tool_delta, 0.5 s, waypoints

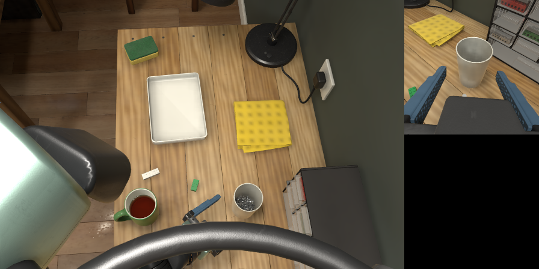R 88 915 199, 65 50 57, 66 0 -75, 80. Camera 1027, 3 91 40, 100 -3 0

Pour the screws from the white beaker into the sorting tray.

R475500514
